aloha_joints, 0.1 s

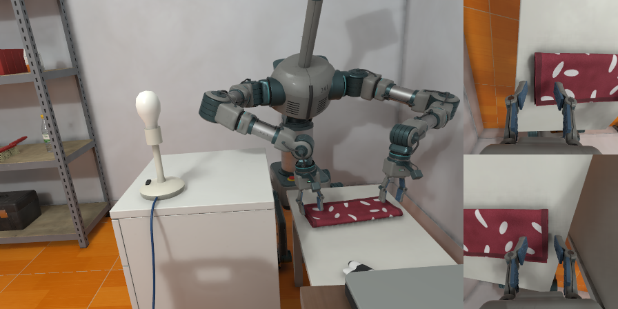R joints 128 33 -117 101 93 -60 65, 579 -117 497, 0 11 -99, 2 -99 -11, 50. L joints 104 44 -85 104 79 -79 61, 573 162 495, 0 -13 -99, 2 -99 13, 50. Torso joints 13. Base. Camera 1527 -421 1031, -95 6 -32, 9 99 -9
[1.818, 0.765, -1.485, 1.814, 1.375, -1.379, 1.058, 0.52, 2.238, 0.574, -2.034, 1.766, 1.615, -1.050, 1.133, 0.52, 0.013, 0.000, 0.000, 0.000]

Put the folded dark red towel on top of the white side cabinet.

[1.770, 0.775, -1.481, 1.793, 1.362, -1.313, 1.025, 0.52, 2.196, 0.580, -2.041, 1.750, 1.592, -1.001, 1.119, 0.52, 0.013, 0.000, 0.000, 0.000]
